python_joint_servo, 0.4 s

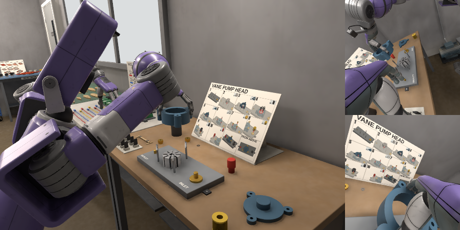R joints 147 -7 -93 74 -100 100 -79, 532 120 223, -1 1 -100, 91 -42 -1, 96, tips 16 -10 123, 21 111 119, 3 111 125, -13 109 121. L joints 98 104 -40 112 132 -86 -43, 336 367 231, 0 1 -100, -49 87 1, 84, tips 15 3 124, 23 -97 126, 6 -96 126, -10 -41 66. Torso joints 352. Base. Camera 66 -744 517, 45 84 -30, 87 -48 -7
right.servo_j([2.574, -0.115, -1.622, 1.284, -1.738, 1.749, -1.375])
right.gripper.move(0.096)
right.move_thumb(0.016, -0.010, 0.123)
right.move_index(0.021, 0.111, 0.119)
right.move_middle(0.003, 0.111, 0.125)
right.move_ring(-0.013, 0.109, 0.121)
left.servo_j([1.712, 1.811, -0.697, 1.952, 2.306, -1.503, -0.748])
left.gripper.move(0.084)
left.move_thumb(0.015, 0.003, 0.124)
left.move_index(0.023, -0.097, 0.126)
left.move_middle(0.006, -0.096, 0.126)
left.move_ring(-0.010, -0.041, 0.066)
torso.move(0.352)
base.move(0.000, 0.000, 0.000)

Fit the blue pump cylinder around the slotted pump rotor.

right.servo_j([2.575, -0.124, -1.623, 1.263, -1.738, 1.750, -1.389])
right.gripper.move(0.091)
right.move_thumb(0.007, 0.009, 0.124)
right.move_index(0.023, 0.111, 0.119)
right.move_middle(0.005, 0.084, 0.127)
right.move_ring(-0.012, 0.094, 0.124)
left.servo_j([1.709, 1.806, -0.700, 1.944, 2.303, -1.504, -0.752])
left.move_index(0.023, -0.096, 0.126)
base.move(-0.036, -0.027, -0.002)
